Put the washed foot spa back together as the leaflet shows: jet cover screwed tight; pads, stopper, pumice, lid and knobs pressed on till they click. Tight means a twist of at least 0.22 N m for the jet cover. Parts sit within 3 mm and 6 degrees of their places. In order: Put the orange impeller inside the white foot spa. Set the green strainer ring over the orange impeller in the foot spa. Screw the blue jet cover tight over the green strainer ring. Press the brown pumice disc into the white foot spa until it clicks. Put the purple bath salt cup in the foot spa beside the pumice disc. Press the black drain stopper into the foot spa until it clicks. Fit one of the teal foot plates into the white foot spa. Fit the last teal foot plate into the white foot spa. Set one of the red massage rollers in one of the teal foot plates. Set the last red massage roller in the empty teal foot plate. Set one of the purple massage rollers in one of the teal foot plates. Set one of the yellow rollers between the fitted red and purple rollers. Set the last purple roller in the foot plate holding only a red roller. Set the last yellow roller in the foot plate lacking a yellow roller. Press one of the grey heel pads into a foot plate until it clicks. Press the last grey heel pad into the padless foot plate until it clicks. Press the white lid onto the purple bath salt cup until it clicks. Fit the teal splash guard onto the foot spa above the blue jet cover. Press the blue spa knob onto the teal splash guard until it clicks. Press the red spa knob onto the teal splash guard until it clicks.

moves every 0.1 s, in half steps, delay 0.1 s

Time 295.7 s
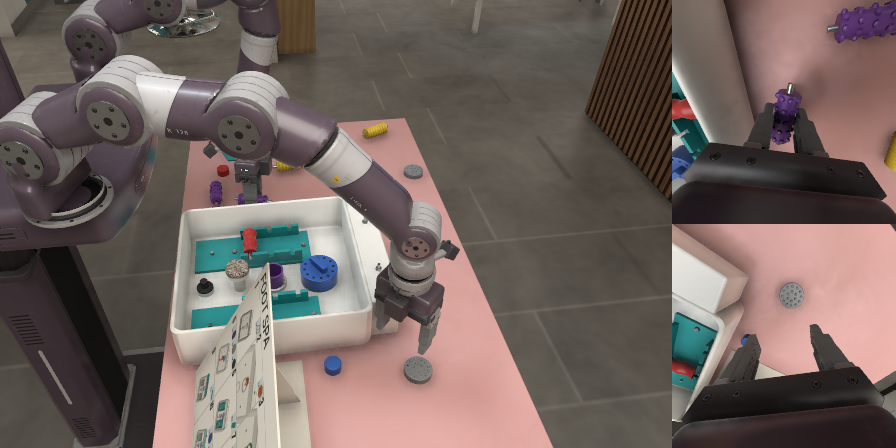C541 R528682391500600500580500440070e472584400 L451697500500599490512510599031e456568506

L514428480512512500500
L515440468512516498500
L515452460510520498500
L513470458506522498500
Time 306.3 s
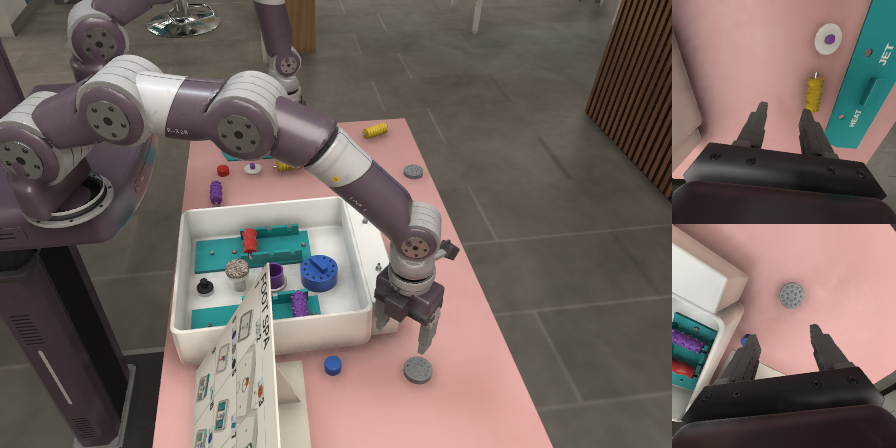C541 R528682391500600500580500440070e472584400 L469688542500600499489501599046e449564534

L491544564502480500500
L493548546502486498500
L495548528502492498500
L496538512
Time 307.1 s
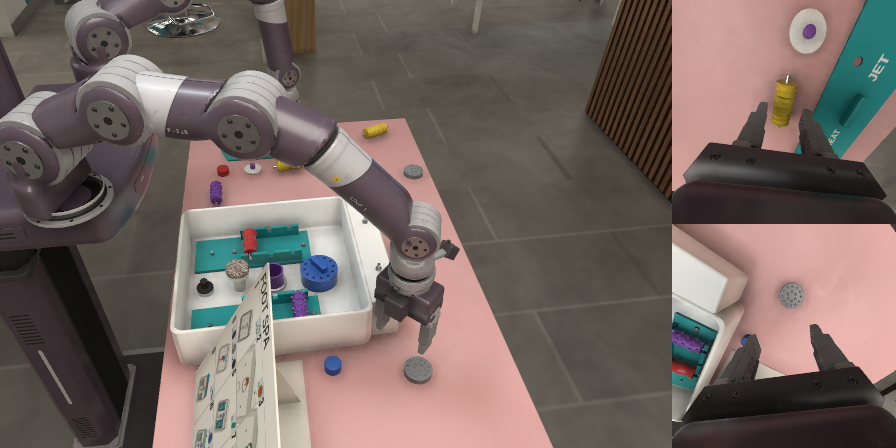C541 R528682391500600500580500440070e472584400 L467702553500600500477500597046e450577543

hold
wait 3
L500498498
hold
hold
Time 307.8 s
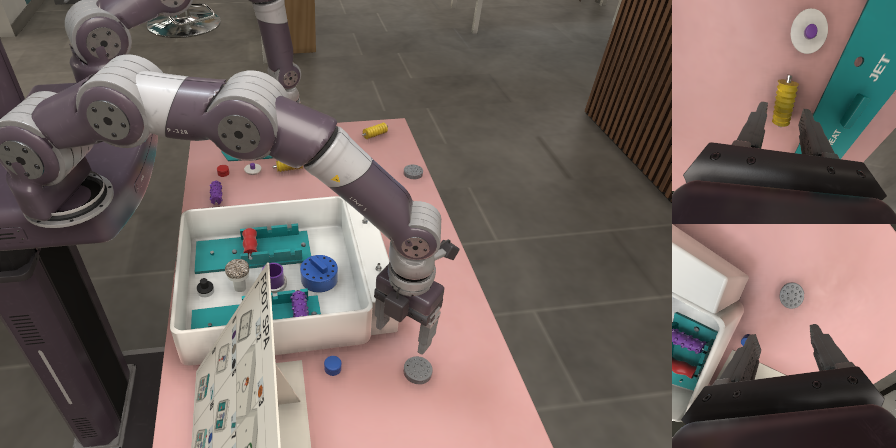C541 R528682391500600500580500440070e472584400 L467701552500600500478500597046e450577543

hold
L498506500
L498516498500498500500
L498518498
L498518500
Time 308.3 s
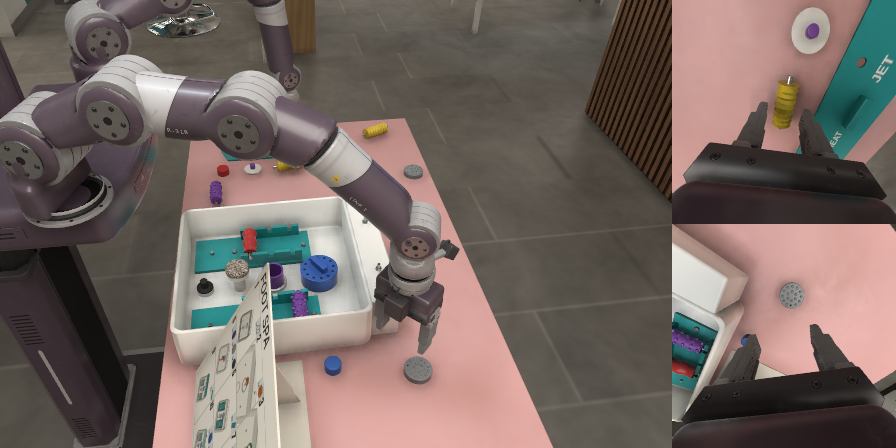C541 R528682391500600500580500440070e472584400 L467703552500600500477500597046e451579543

L498516500
L498514502
L498514502
L498514500
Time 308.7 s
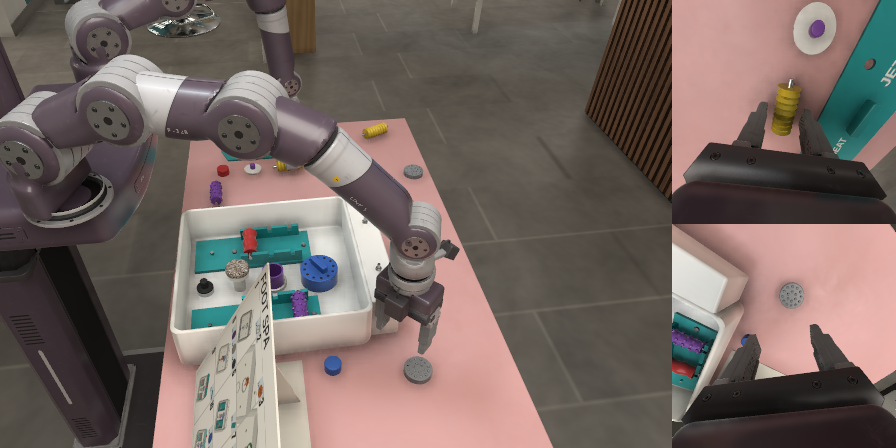C541 R528682391500600500580500440070e472584400 L467708552500600500477500597046e451583544

L498516498
L498514498
L498506500
L496500500
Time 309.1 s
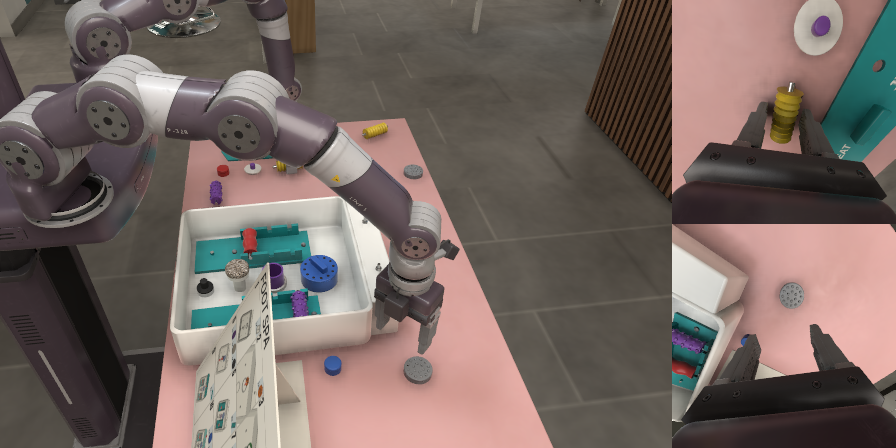C541 R528682391500600500580500440070e472584400 L467711552500600500477500597046e452586544

hold
hold
hold
L498498500500500500496
hold
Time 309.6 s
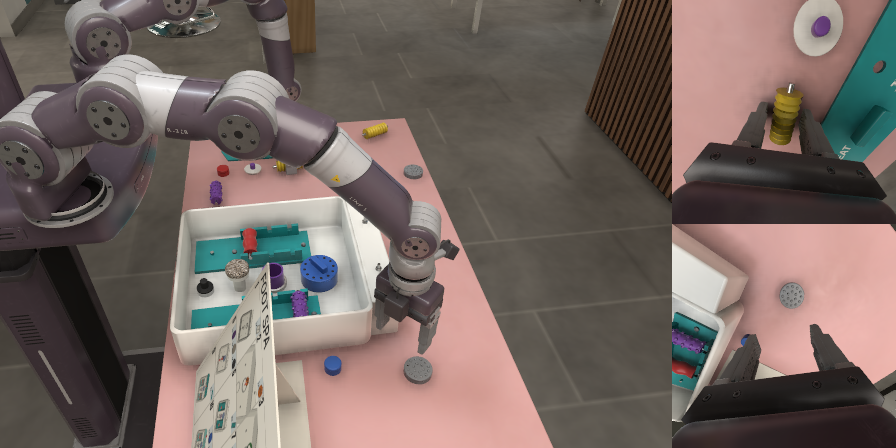C541 R528682391500600500580500440070e472584400 L467711552500600500477500597046e452586544

L498500500500500500496
hold
L498498498500500498496
hold
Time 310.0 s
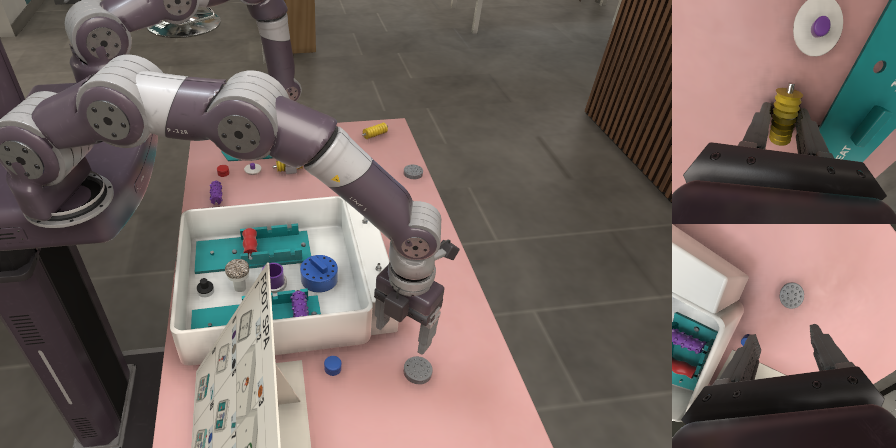C541 R528682391500600500580500440070e472584400 L467711552500600500477500597037e452586544

L498498500500500500496
hold
L500498500500500500496
hold
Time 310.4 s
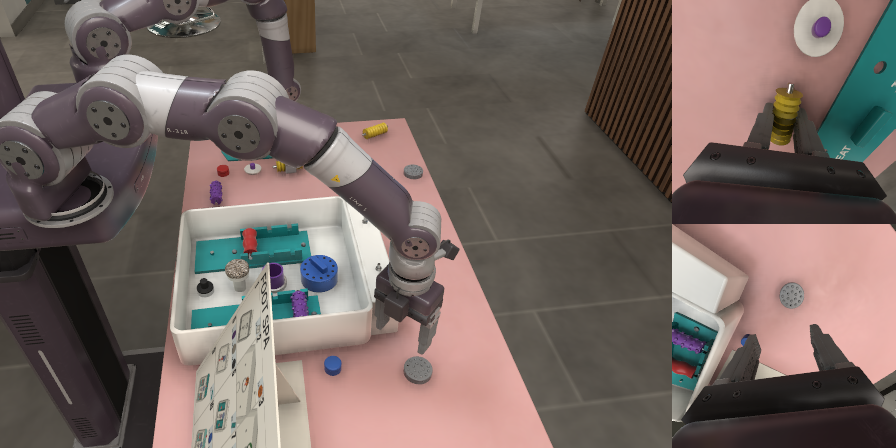C541 R528682391500600500580500440070e472584400 L467711552500600500476500597030e452586544

L498498500500500500496
hold
L498498500500500500505
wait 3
L498488498
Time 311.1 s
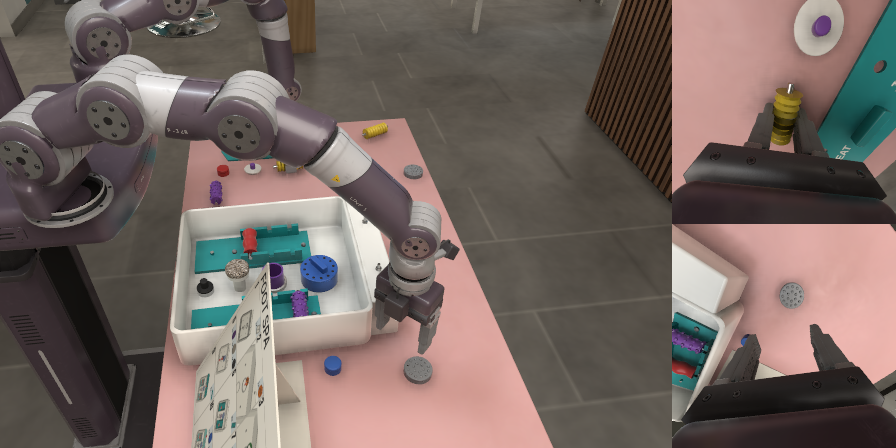C541 R528682391500600500580500440070e472584400 L467711552500600500477500597030e452586544

L498474496
L500456494
L500442488500502500500
L501432472500508500500
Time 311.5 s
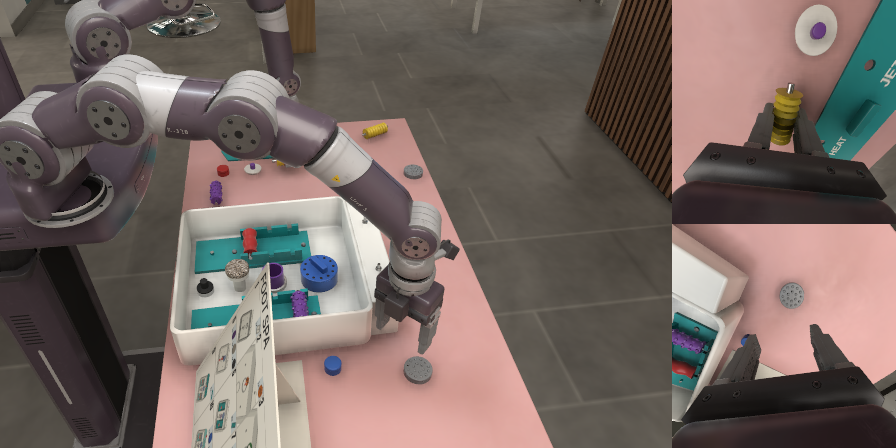C541 R528682391500600500580500440070e472584400 L467703551500600500477500597030e451578542

L503434454500514500500
L503444436500522500500
L502454426500526502500
L502460422498528502500
